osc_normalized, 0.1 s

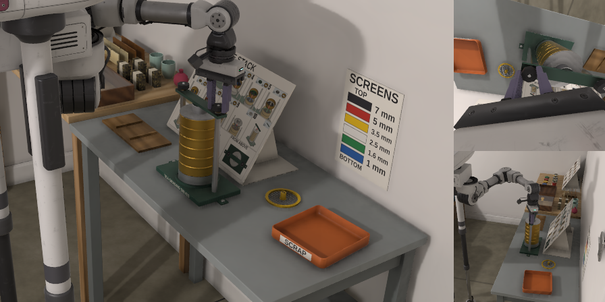R 640 39 257, 0 0 -100, -38 93 0, 29. Base. Camera -329 -1234 959, 55 70 -46, 80 -60 5

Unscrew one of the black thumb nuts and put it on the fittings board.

[0.000, 0.000, 0.000, -0.001, 0.000, 0.340, 0.66, 0.000, 0.000, 0.000]
